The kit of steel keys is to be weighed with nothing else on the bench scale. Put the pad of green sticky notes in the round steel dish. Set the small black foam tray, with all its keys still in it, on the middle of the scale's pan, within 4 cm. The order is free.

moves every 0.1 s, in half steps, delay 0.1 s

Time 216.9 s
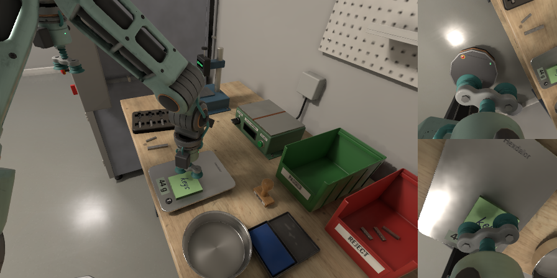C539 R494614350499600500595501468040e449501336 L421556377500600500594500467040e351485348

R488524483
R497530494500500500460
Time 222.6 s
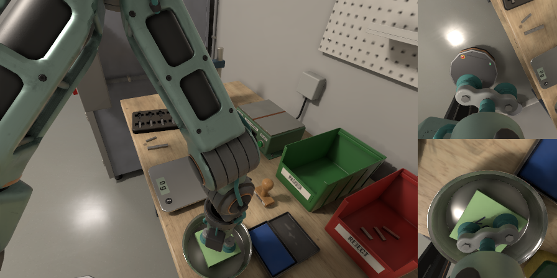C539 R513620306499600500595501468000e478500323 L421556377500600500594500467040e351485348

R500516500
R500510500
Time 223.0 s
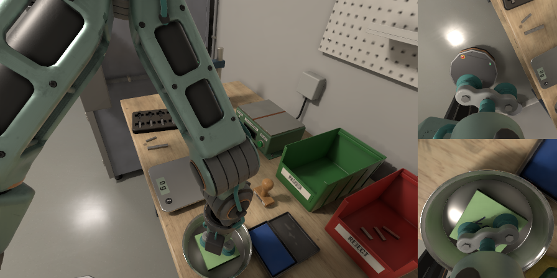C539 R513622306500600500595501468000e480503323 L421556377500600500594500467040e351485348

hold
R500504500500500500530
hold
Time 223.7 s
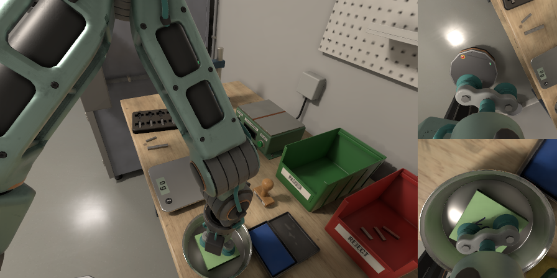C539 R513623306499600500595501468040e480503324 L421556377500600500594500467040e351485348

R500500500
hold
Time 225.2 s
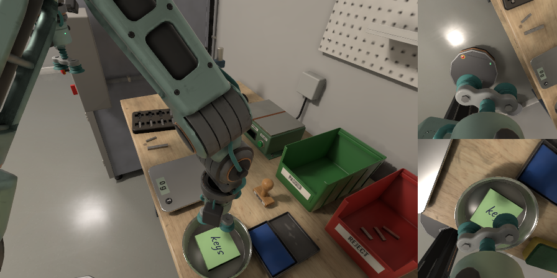C539 R511605312500600500595500469040e465492321 L421556377500600500594500467040e351485348

R470490577500488502500
R468492583500488502500
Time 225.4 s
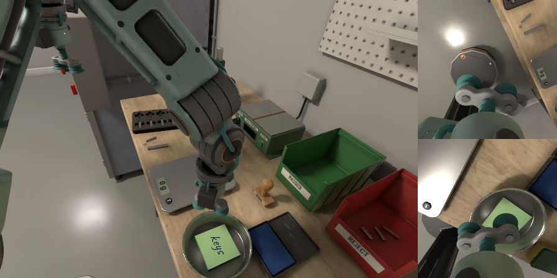C539 R508604320500600500596500473040e460491323 L421556377500600500594500467040e351485348

R465492587500486500500
R463492589502486500500
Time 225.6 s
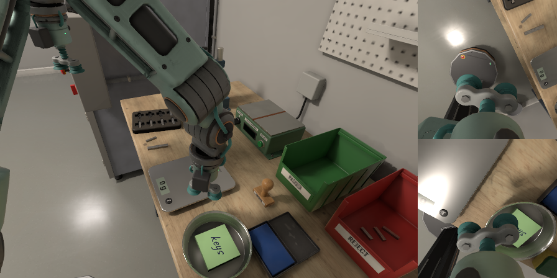C539 R504603329499600499597500477040e455492325 L421556377500600500594500467040e351485348

R460496595502486500500
R462498599502486500500
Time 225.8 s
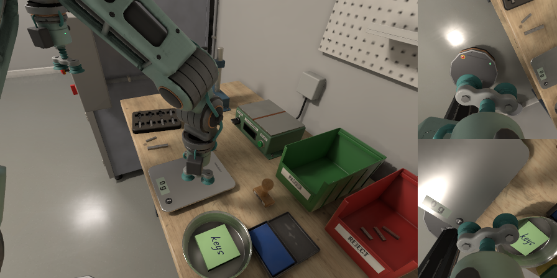C539 R500602338499600500598500482040e450492327 L421556377500600500594500467040e351485348

R462502599500484500500
R462504601500484500500
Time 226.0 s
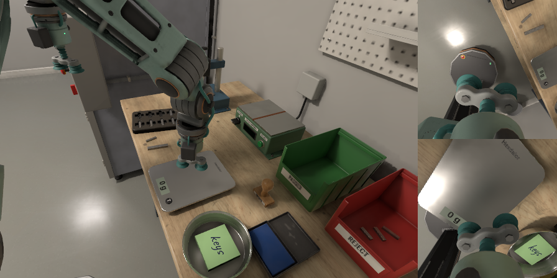C539 R496602349500600500599500488040e446494329 L421556377500600500594500467040e351485348

R460502598502484500500e495510512
R458500596502484500500
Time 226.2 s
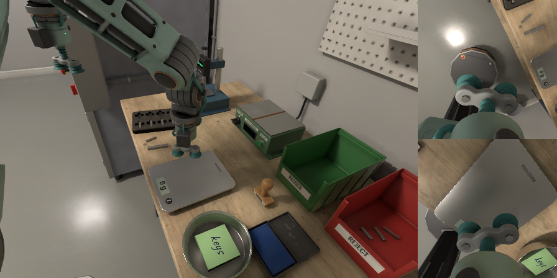C539 R492602360500600499600500494040e443496332 L421556377500600500594500467040e351485348

R460498596502486500500
R462500597502486500500
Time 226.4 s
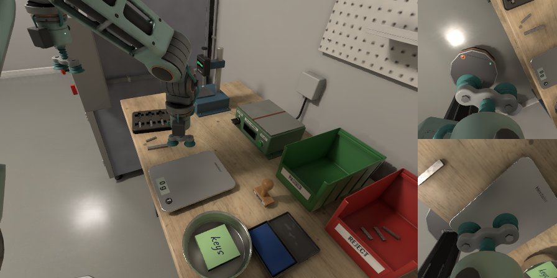C539 R487602370500600499600500500040e443497333 L421556377500600500594500467040e351485348

R462500599502484500500
R462500597500484500500
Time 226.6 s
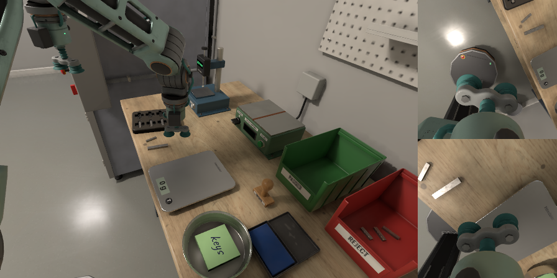C539 R483602381500600499600500505040e442499336 L421556377500600500594500467040e351485348

R462500595500486502500
R465502591502486502500
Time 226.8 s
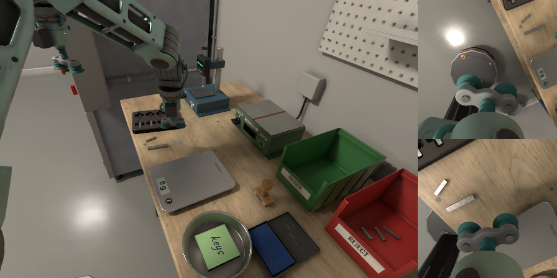C539 R479602391500600499599500511040e442503339 L421556377500600500594500467040e351485348

R467502587502486500500
R468502581502488500500
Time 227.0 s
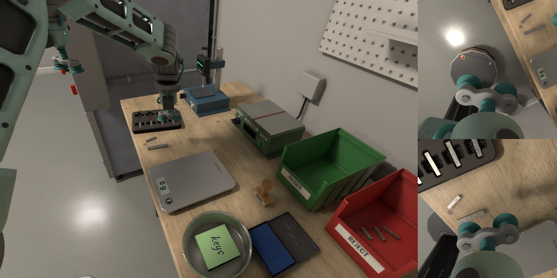C539 R475602401499600499599501516040e443507342 L421556377500600500594500467040e351485348

R466502579502488500500
R468502575502488500500
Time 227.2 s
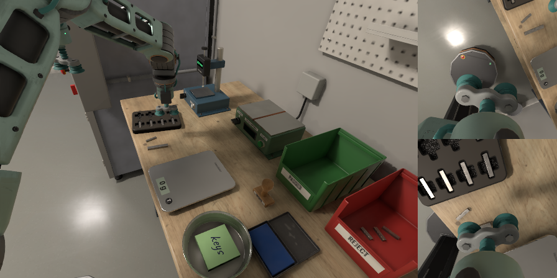C539 R471603409499600499598501520040e444511345 L421556377500600500594500467040e351485348

R471504569502490500500
R473506564502492500500
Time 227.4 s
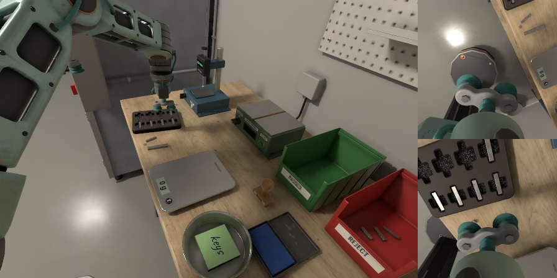C539 R468603417499600499597501524040e446516348 L421556377500600500594500467040e351485348

R478510556
R481516546
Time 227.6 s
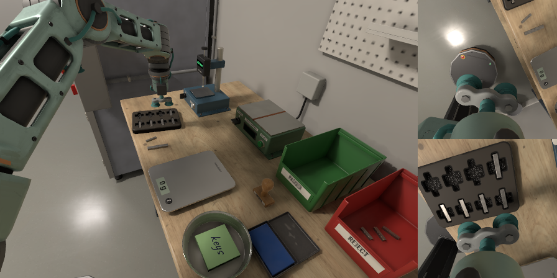C539 R465603424499600499596501527040e447522350 L421556377500600500594500467040e351485348

R487526533
R492532521
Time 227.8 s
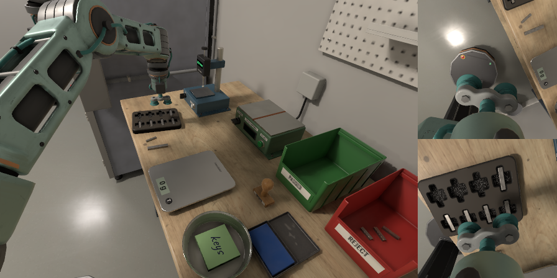C539 R463606428499600499596501527040e449528353 L421556377500600500594500467040e351485348

R495530512
R497524506
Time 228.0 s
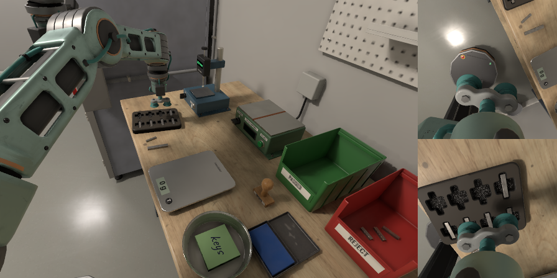C539 R462609430499600499596501527040e449532354 L421556377500600500594500467040e351485348

R500516502
R500512500
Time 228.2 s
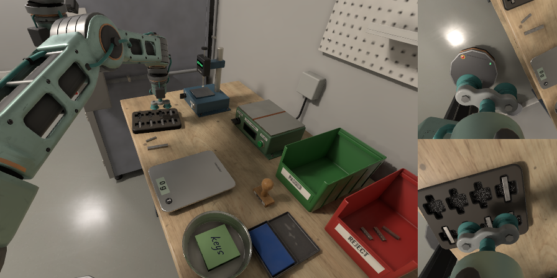C539 R462611431499600500596501527040e449534355 L421556377500600500594500467040e351485348

hold
hold
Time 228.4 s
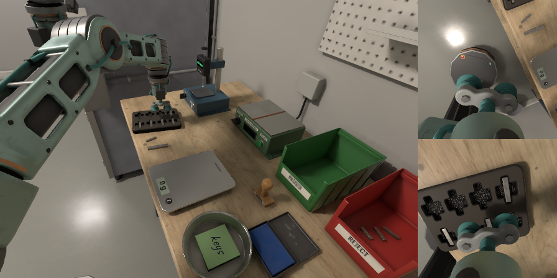C539 R462613431499600500596501527040e449535355 L421556377500600500594500467040e351485348

hold
R500502500
R498506500
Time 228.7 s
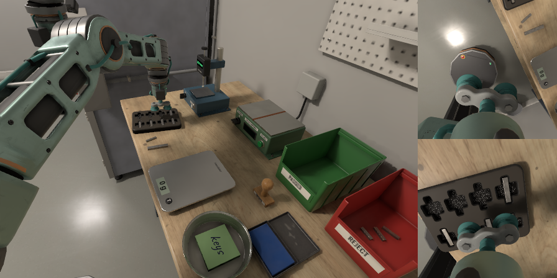C539 R462613431499600500596501527040e449535355 L421556377500600500594500467040e351485348

R498512500
R500516500
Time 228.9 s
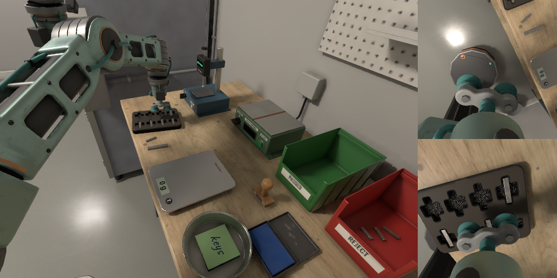C539 R462613431499600500596501527040e449536355 L421556377500600500594500467040e351485348

R500520500
R498524500
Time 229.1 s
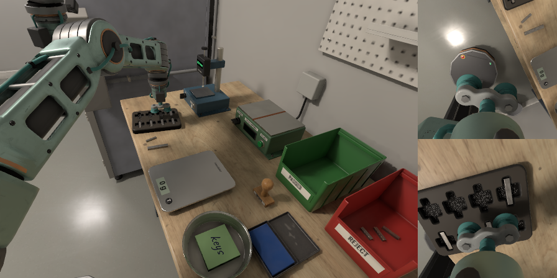C539 R462615431499600500596501527040e449537355 L421556377500600500594500467040e351485348

R500526500
R500526500
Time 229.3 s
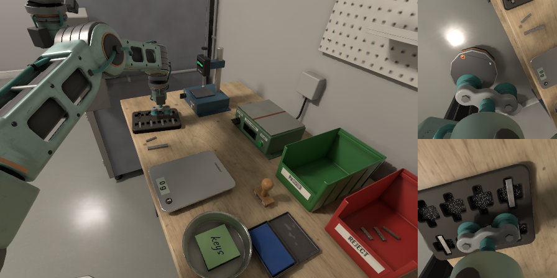C539 R462618431499600500596501527040e449538356 L421556377500600500594500467040e351485348

R500524500
R498520498500500500460
